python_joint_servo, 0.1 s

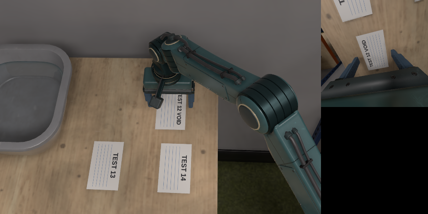R joints 5 47 74 0 59 40, 569 -46 34, 0 0 -100, 70 71 0, 92. Camera 101 293 977, 43 -28 -86, -65 -75 -8
arm.servo_j([0.082, 0.816, 1.299, -0.003, 1.025, 0.703])
arm.gripper.move(0.092)

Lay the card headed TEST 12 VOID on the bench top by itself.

arm.servo_j([0.083, 0.820, 1.297, -0.004, 1.024, 0.703])
